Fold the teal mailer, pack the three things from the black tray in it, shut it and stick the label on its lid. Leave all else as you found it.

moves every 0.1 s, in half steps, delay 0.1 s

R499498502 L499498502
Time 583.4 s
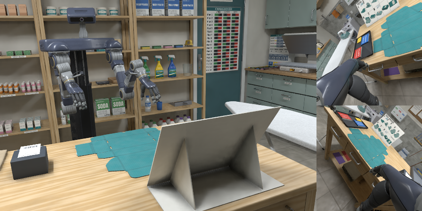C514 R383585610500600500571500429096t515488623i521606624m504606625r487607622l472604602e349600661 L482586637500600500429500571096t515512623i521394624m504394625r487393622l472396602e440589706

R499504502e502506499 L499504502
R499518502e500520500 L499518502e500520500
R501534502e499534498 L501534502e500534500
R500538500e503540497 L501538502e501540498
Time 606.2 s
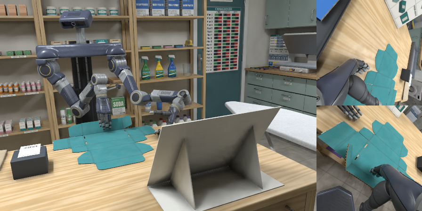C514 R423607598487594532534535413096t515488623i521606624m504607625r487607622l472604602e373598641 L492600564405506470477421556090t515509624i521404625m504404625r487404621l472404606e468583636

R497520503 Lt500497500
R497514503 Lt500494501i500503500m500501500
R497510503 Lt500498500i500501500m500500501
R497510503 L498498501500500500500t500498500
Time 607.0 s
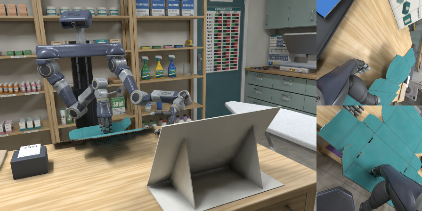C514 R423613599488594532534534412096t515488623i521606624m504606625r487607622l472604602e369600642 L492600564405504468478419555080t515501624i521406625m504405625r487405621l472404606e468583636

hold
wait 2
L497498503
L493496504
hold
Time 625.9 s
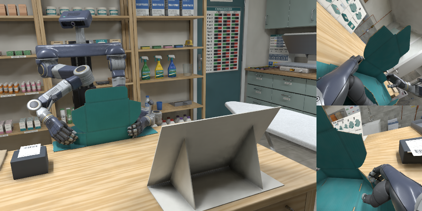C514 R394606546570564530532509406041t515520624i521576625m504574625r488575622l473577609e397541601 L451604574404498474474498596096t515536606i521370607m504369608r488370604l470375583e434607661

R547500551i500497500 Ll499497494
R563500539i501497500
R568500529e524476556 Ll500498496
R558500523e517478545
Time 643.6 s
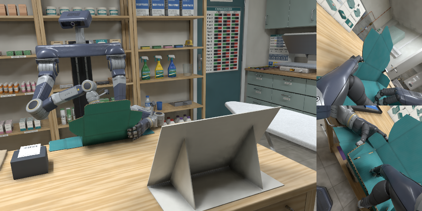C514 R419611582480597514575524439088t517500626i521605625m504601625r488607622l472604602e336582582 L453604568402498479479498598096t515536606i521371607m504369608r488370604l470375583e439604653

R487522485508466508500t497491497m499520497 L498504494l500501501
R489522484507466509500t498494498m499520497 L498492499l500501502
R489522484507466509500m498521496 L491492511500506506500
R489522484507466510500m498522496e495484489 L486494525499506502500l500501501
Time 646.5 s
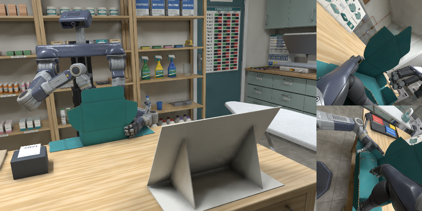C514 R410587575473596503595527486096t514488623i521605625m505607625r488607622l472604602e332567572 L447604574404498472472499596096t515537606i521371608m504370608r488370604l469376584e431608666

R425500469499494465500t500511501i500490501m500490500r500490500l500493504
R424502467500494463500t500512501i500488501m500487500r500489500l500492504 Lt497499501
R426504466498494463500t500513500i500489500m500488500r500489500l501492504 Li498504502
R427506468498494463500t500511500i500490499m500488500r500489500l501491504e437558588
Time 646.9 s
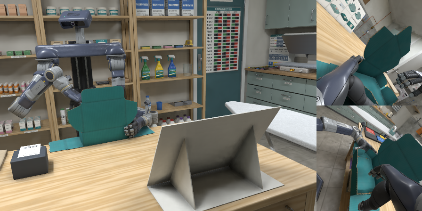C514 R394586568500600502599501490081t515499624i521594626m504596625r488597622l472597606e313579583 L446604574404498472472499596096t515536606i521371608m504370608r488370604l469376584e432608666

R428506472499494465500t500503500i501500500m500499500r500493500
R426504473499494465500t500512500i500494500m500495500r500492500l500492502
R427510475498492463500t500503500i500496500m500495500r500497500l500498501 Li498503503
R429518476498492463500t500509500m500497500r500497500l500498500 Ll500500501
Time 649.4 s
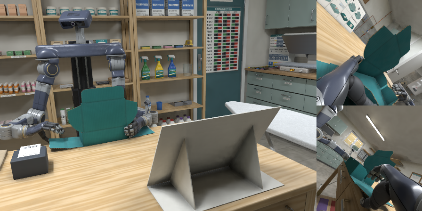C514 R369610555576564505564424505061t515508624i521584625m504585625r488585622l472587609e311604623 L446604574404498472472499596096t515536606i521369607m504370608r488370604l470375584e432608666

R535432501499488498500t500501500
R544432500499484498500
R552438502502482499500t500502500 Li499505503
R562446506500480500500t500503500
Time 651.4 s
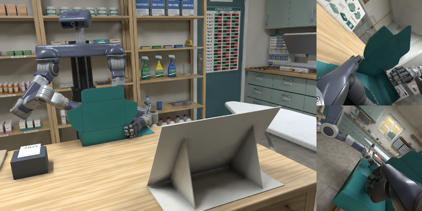C514 R405595561525596510588473539000t517547617i521557622m504564623r488566622l472568609e314581584 L446604574404498472472499596096t515537606i521370607m504370608r488370604l469374580e432608665

R506514500484500533500t500502500 Lt499498502l500499500
R504512501484500533500t501505498i499492498m500496500e518456466
R498510499487500535500t500501500i499495499m500500501r500501500l500501500
R491508496486500533500t499493503i500501500m500503501l500502500 Ll500500501
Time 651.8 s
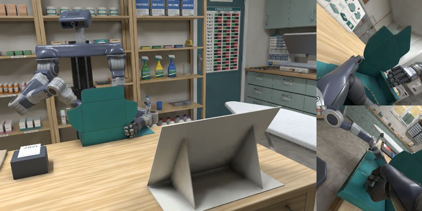C514 R405597561500600499591501541000t517547618i521556623m504558622r488562622l472564609e318572577 L446604574404498472472499596096t515537606i521370607m504370608r488370604l469373580e432608666

R486502494489500526500t499476506i501514502m500514503r500509500l500511500 Li500504503
R483498490491500519500t499475506i501516502m500511502r500506500l500508501
R480500487499500502500t499481503i500515502m500510501r500508500l500508500 Ll500502502
R478506487506500486500t499493501i500511502m500506501r500503500l500501500 Ll500503503
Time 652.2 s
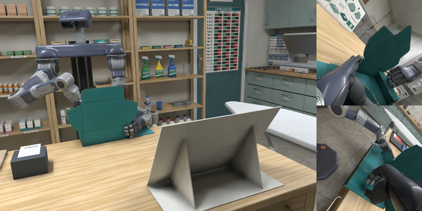C514 R402597560480597490589523539022t516529624i521565624m504568625r488569622l472572609e321565572 L446604574404499472472499596096t515537606i521370607m504370608r488370604l469373580e432608666

R478514489511500474500t500493500i500512500m500508500r500507500l500506500 Ll499502503
R485520492514500469500t500497500i500510500m500505500r500503500l501503500 Ll499502503
R492522494516500467500t500492500i500510499m500508500r500508499l501508500
R498524494516500467500t500497500i499500500r500503500l500509500e478546539 Ll499501501
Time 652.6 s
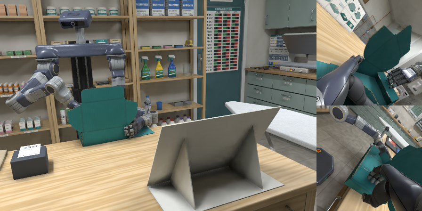C514 R399599558496600497591505540043t515519624i521580625m504574624r488575622l472577610e314572578 L446604574404499472472499596096t515537606i521370607m504370608r488370604l469375583e432608665

R501530498509500479500t500494500i500499500m500510501r500506500l500505500 Ll499501500
R504536499501500496500t500503500m500503501r500498500l500500499 Ll499501501
R509536502496500509500i500495500m500501501r500496500l500496500
R512534505493500519500t500507499i500497500m500498500r500497500l500496500 Ll499499499
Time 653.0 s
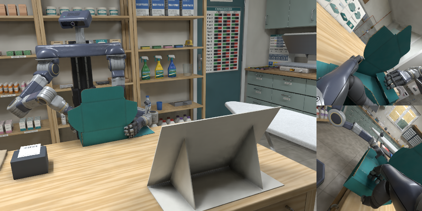C514 R399604558511599503591489540053t515515624i521582625m504584625r488580622l473583609e312579584 L446604574404499472472499596096t515537606i521370607m504370608r488370604l470377585e432608665

R509524504492500517500t501507499i500497500m500498500r500499500 Li499503503l499500500
Rt501507499i500497500m500497499r500499500l500497500 Ll500500499
Rm500497500l500498500
Rt500504500i500497500m500497500l500498500
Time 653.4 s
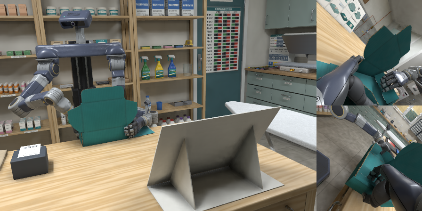C514 R400609559501600499591500541043t515522624i521579625m504581625r488576622l472579609e314578582 L446604574404499472472499596096t515536606i521369607m504370608r488370604l470377585e432608666

Rt500505500i500496500r500499500l500498500 Li499505503
Rt500506499i500495500m500497500l500498500 Ll499500501
R502502499t500508498i500494499r500498500l500498500
R504504501t501510498i500493499m500496499l500498500 Ll499502503
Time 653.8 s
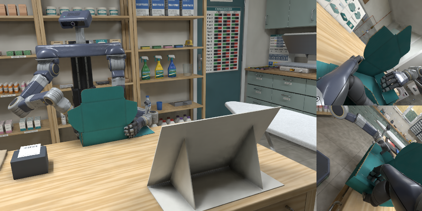C514 R400609559501600499591500541039t515523624i521577625m504578625r488575622l472576609e314578582 L446604574404498472472499596096t515536606i521370607m504370608r488370604l470377585e432608666

Rt501510498r500498500l500498500 Ll499503503
Rt500508499i500496500 Ll499503503
Rt500505499i500498500m500500501 Ll499502502
Rt500503500i499500500m500501501r500499500 Ll500502502
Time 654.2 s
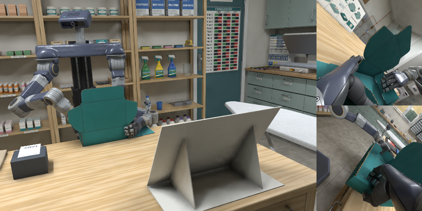C514 R400609559501600499591500540036t515524624i521574625m504575624r488573622l472574609e314578582 L446604574404499472472499596096t515536606i521370607m504370608r488370604l470379587e432608665

R502502499t501508499i500498500r500498500
R497504497t502518496i500493499m500497499r500497499 Li500504502l500502502
R492504494502500499500t502519495i500492499m500496499 Lt499498502
R490506494503500495500t501519495i500489498m500494499r500497499l500498500 Ll500502503
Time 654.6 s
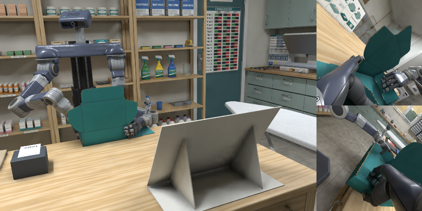C514 R400609559501600499591500541035t515526624i521575625m504576625r488572622l472574609e314578582 L446604574404499472472499596096t515536606i521371607m504370608r488370604l470380588e432608665

R493506496506500486500t501517495i499489498m500495499l500497500
R493504496511500478500i499489497m500495499l500496500 Li499502502l500503503
R495504495511500474500t501515495i500490497m500496499r500498500l500497500 Ll500502502
R499504496512500470500t502514496i500491498m500496500l500497500
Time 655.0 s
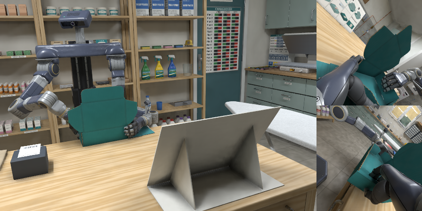C514 R397610558510599504591490540017t515536621i520567624m504569624r488570621l472571609e311581586 L446604574404499472472499596096t515536606i521371607m504370608r488370604l471379589e432608665

R501504498512500470500t501514495i500491498e495524526 Lt498498501l500501501
R502504499513498472500t501515495m500497500r500498500l500498500
R502502499511498478500t501516494i500491498m500496499l500497500 Ll500501501
R507502502504500493500t501517494r500498500 Ll500501500
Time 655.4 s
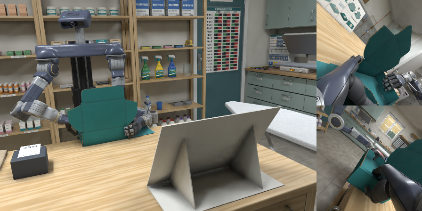C514 R396610557531594512586467538008t516540621i521561623m504565624r488568621l472568609e310587592 L446604574404499472472499596096t515537606i521370607m504370608r488370604l471379588e432608665

R509500504496500509500t501518493i500490497m500496499r500498500
R509500504490500524500t502519492r500498500l501497499 Ll501500500
R511500503488500530500t502519492i499489496m500496499r500498500 Lt499497502
R512500505486500533500i499488496r500498500 Ll500501501
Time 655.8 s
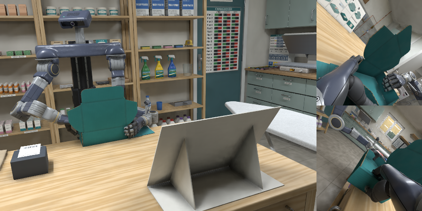C514 R396610557526596510588472539005t516542621i521561624m504562623r488565621l472566609e310586591 L446604574404499472472499596096t515537606i521370607m504370608r488370604l471379587e432608665

R512500505484500533500m500496499r500498500
R511502503484500533500t502520491r500498500e512462461
R511504503488500530500t502521490r500498500e515464465
Rt502522490r500498500
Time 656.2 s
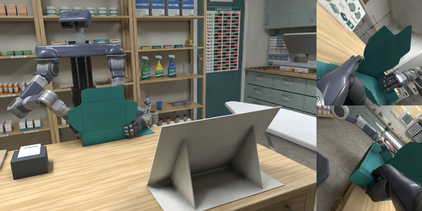C514 R396610557502600499591499541004t516541622i521560624m504561623r488563621l473565608e312578583 L446604574404499472472499596096t515537606i521370607m504370608r488370604l471379588e432608665

R506504500497500505500r500498500
Rr500498500 Lt500497502
Ll500501501
R504502501502500499500t501515494i500493498m500498500 Ll500501502
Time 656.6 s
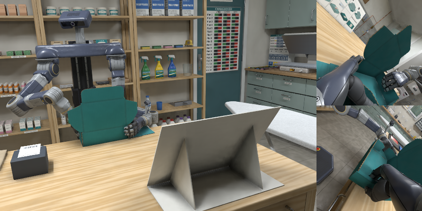C514 R397610557494600496591507540004t516540622i521559623m504560623r488561621l473565608e313576581 L446604574404499472472499596096t515537606i521370607m504370608r488370604l471379588e432608665

R504498499504500493500t500504499i500498500m500499500r500500499 Ll500502502
R504486499505500488500t500499500i500501500m500501500r500502500l500501500
R504460499t500498500i500503500m500503500r500503500l500503500 Lt500497503l500502501
R502438499501500498500t500502499i500500499m500500499r500501500l500501500 Ll500501501
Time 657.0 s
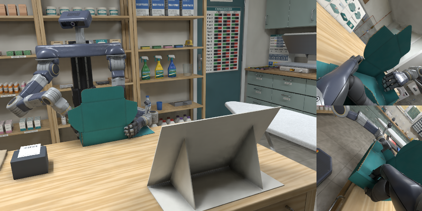C514 R397609557499600499592501540007t516538623i521560624m504560623r488561620l473565608e312577582 L446604574404499472472499596096t515537606i521370607m504370608r488370604l471380588e432608666

R498432501t500503499i500499499m500499499l500499500 Li500503502
R500442500501500498500t500505499i500499500m500501501r500498501l499496501e499472482
R510464491504500491500t501512496i500497500m500501501 Ll500502502
R516488483505500488500t501507498i500499501
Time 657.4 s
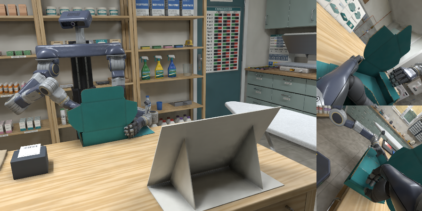C514 R397595557501600499591499540008t516538623i521561623m504562623r488562621l473565609e312572578 L446604574404499472472499596096t515536606i521370607m504370608r488370604l471379588e432608665

R513508488504500493500t501506498i500498500
R509520495t500503499i500499499m500499500
R504524499t500504499i500498499m500498500r500499500l500499500 Li499502502
R501522502t500504499i500498499 Lt499497502
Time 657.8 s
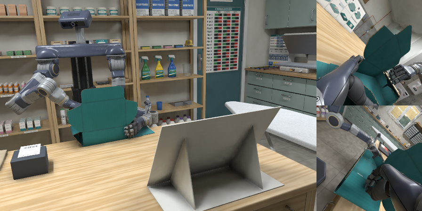C514 R400595555507600502591493540000t516546620i521559624m504563624r488561622l472563609e314573578 L446604574404499472472499596096t515536606i521370607m504370608r488370604l471380588e432608666

R501518502t500505499i500497500m500498500
R501516502t501506498i500497500m500498500r500499500l500499500
Rt501507497i500496500
R498516501t501508496i500495499m500498500r500498500l500498500
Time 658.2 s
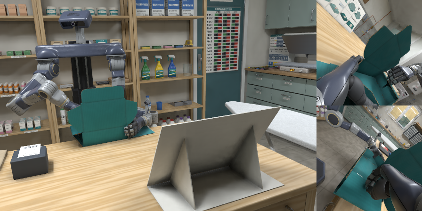C514 R400597556508600502591492540000t516548621i521557623m504560623r488560622l472562609e314574579 L446604574404499472472499596096t515536606i521370607m504370608r488370604l471379588e432608665

Rt501509496m500498500
Rt502510495i499494498m500498499
Rt502511495m500498499 Li500504503
Rt502512494i500493498
Rt503513494i500492498m500498500
R498518499t503513494
R500522500t503514493i499491497m500498499r500499500
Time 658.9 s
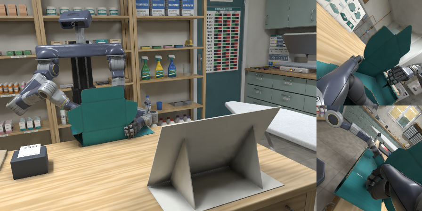C514 R400597556508600502591492540000t515550620i521557623m504557623r488558622l472560609e314574579 L446604574404499472472499596096t515536606i521370607m504370608r488370604l471380588e432608665

R500526500t503515492i499490497m500497499l500499500 Li500504502
Rt504516492i499489497 Lt500498502l500502502
Rt504517491i500490497
hold
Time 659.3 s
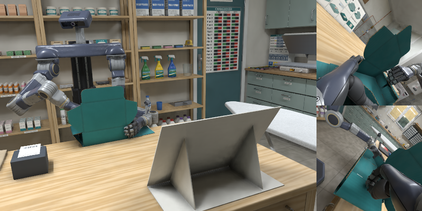C514 R400597556508600502591491540000t514550620i520556623m504556623r488557622l472559609e314574579 L446604574404499472472499596096t515536606i521371607m504370608r488370604l471379588e432608665

Ri500489497m500497499r500499500l500499500
R498526499499498504500
hold
Li500502502
hold
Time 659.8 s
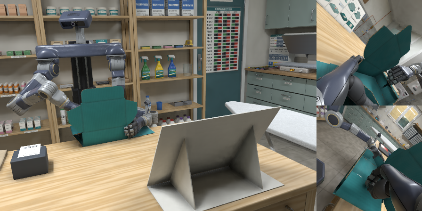C514 R401597556509600502591491540000t514551620i521556623m504556623r488556622l472558609e314574579 L446604574404499472472499596096t515536607i521370607m504370608r488370604l471379588e432608665

Rt504517491i499489496 Lt499498501
hold
hold
Rm501497499
Li500503503
hold
hold
hold
Li500504503
hold
Li500505503
hold
Lt500498502
Li500504502
hold
hold
Lt500498501
Ll500503503
Li500503502
hold
hold
Li500502502
Ll500502502
Lt500498502
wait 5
R498504501 L496524499501502512500
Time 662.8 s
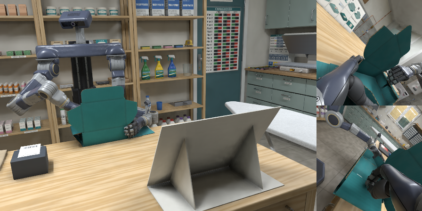C514 R401597556509600502591491540000t514551620i521556623m504556623r488556622l472558609e314574579 L446604574404499472472499596096t515536606i521370607m504370608r488370604l471380588e432608665

R496484501t503508496i499496499m500503500r499505501l499505501 L496524499499502513500
R492482500501500498500t501480505i500516503m499520503r499522503l498521502 L496524501499502513500
R483488498502500493500t499456506i501532502m500534502r500536501l499534498e482500509 L496524501499502511500
R479496498504500491500t500455505i500536501m500536501l501531496 L495524504497504511500
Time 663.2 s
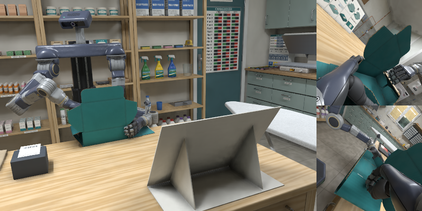C514 R399595556509600503591491540006t515544622i521564625m504567625r487569624l471571612e314574579 L446605574404499472472500596096t516536606i521370607m504370608r488370604l471380588e432608666

R479498498504500491500t500461501i500527499m500523499l501516496 Lt498498501
R479500498504500493500r500510498l502507497 L495522504t497498501
R481500497504498493500t501490499l500504498 L495522504499502513500
R489500499m500501500l501503499 Lt497498502
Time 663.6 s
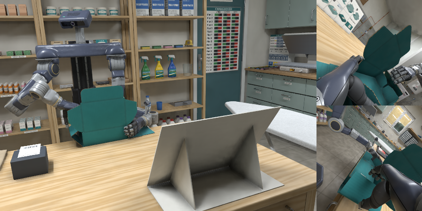C514 R394594555515599506590484540083t515498625i521597626m504596625r487595622l472595607e310576582 L446605575404500472472502596096t516537606i520370607m504370608r488370604l471380588e432608666

R498500501499500498500 Lt497498502
hold
Rl500501500 Lt496498501i502503502
R501502502502500499500t500497500i500502500m500503500r500503500l499503499
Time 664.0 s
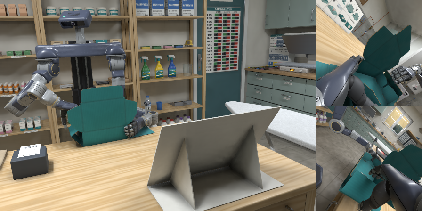C514 R393594555517598506590482540085t515497625i521597626m504597625r487597622l473597606e309577583 L446605575404499472472503596096t516536606i520370607m504370608r488370604l471380588e432608666

R498506499507500488500 Ll501502501
R493510498512500476500 Lt497498501
R491510496512500470500
R491510496512500470500t500499500i500501500 Ll501502502
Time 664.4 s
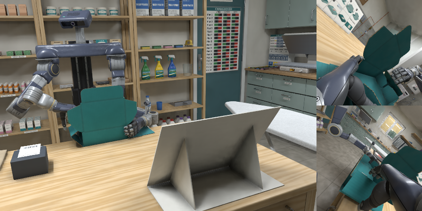C514 R393595555529595512587469539090t515494625i521599625m504600625r487600622l472600605e308580586 L446605575404500472472503596096t514536606i521371607m504370608r488370604l471380588e432608666

R493514496514500469500 Ll501502503
R499518498512500470500t500503500i500496500m500496500r500497500l500499501e505528526 Li502502503
R516518506510500476500m500495500r500496500l500498501 Ll501503503
R530516510506500486500t500507500i500492500m500492500r500492500l501495502 Lt499498502
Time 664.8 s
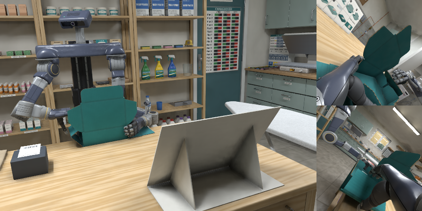C514 R393598555550584521577446535087t515495625i521597626m504598625r487599622l472599605e309587593 L446605575404500472472503596096t514536606i521370607m504370608r488370604l471379588e432608666

R531516514500500500500t500507500i500489500m500488500r500489500l500489504
R525518514495500512500t500502500i500499500m500501500r500495500l500496502
R522516513492500523500t500510502i500498501m500501500 Li502504503
R521514509488500530500t500515502i500498501m500502500
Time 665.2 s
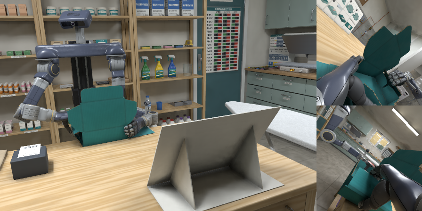C514 R398601558548585520578448535075t515500625i521590626m504591626r487589622l473588609e311590594 L446605575404499472472503596096t514536606i521369607m504370608r488370604l471380588e431608666

R516516504484500533500t501526501i499489501m500495500 Lt499498501i502505502
R513518503484500533500t501526499i499488501m500494500e498472471
R511520503486500531500t501525497i499486499m500494499r500499500l500499500e500472471
R512522505488500530500i500486499m500495499r500497500 L496522501i502503502
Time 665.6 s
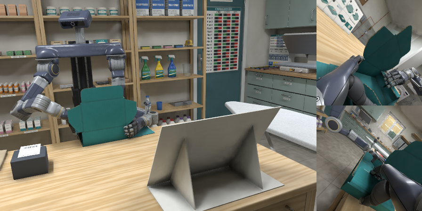C514 R400605558524597510588474540062t516511627i521588627m504587625r487591622l473591608e312584589 L446605575404500472472503596096t514537606i521371607m504370608r488370604l471380588e432608666

R512522505488500530500t500521496i500485498m500495499r500496500l500497501 Lt500498502
R509522504487500528500t500524494i500484498m500493499r500492500l499495500 Li502502502
R501522502491500521500t501526493i499483497m500491499r500491500l499499500
R493518498t501527493i499484498m500491499r500490500l500497501 Li502502502
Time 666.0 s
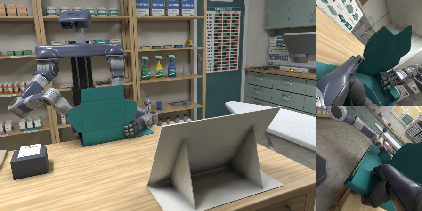C514 R400608558504600499591497541049t516515625i521580625m504580624r487584622l473590609e313579583 L446605575404500472472503596096t515536606i521371607m504370608r488370604l471380588e432608665

R491514496504500499500l500493502 Li502502502
R488512495508500492500t501524495i500486499
R486514494510500483500i500484498r500496499l501492502
R483516492513502473500l501492502
